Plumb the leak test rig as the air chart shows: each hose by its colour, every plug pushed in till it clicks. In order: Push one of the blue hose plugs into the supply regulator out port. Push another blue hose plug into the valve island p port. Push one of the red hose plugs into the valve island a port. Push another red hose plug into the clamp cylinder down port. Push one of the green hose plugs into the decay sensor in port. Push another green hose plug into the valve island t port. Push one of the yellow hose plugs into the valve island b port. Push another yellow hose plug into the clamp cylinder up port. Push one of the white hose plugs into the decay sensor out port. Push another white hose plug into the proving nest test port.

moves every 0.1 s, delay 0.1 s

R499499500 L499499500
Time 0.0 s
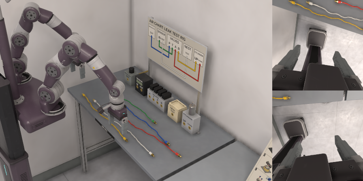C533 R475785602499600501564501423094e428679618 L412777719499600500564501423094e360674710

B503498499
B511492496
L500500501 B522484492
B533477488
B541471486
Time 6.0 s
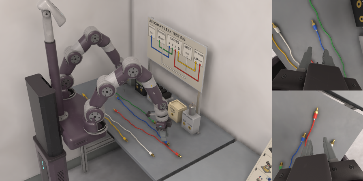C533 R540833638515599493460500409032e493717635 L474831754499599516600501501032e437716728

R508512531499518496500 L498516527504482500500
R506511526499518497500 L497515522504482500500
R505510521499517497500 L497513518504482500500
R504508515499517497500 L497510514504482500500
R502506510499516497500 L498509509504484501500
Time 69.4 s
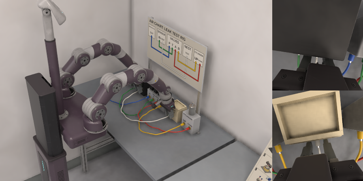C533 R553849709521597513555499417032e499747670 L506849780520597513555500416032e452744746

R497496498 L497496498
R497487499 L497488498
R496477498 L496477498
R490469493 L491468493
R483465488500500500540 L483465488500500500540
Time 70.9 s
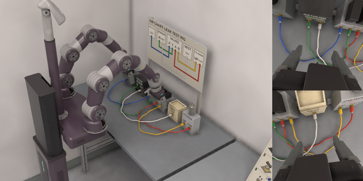C533 R536819697521597514555500417085e480719656 L488819768521597513555500416084e433716733

hold
hold
L498499499
R498499499 L498499499
hold
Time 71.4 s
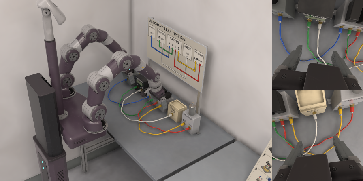C533 R536819697521597514555500417085e480719656 L488819768521597513555500416084e433716733

R499499499
hold
hold
hold
L499499499
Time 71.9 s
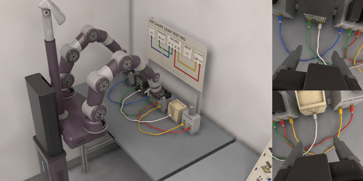C533 R536819697521597514555500417085e480719656 L488819768521597513555500416084e433716733

hold
hold
hold
hold
hold
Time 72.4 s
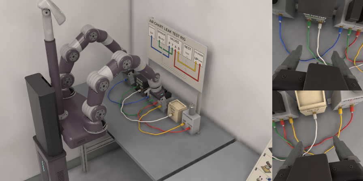C533 R536819697521597514555500417085e480719656 L488819768521597513555500416084e432716733

done
